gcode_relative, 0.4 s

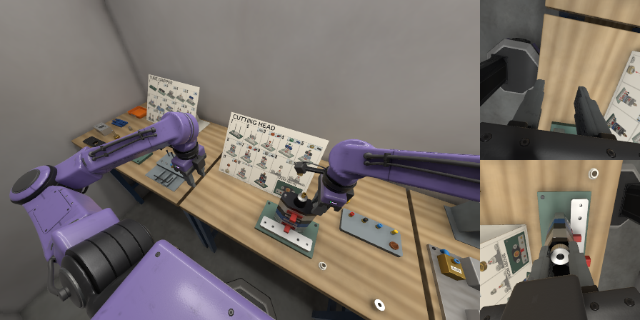R 430 -55 202, 0 0 -100, -98 -18 0, 25. L 335 335 200, 0 0 -100, 100 0 0, 42. Base. Camera 119 39 651, 59 33 -73, 49 -87 0

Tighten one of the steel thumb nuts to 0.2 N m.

T1 G91 G1 X0.0 Y0.0 Z0.0 A0.0 B0.0 C0.0 S39.8
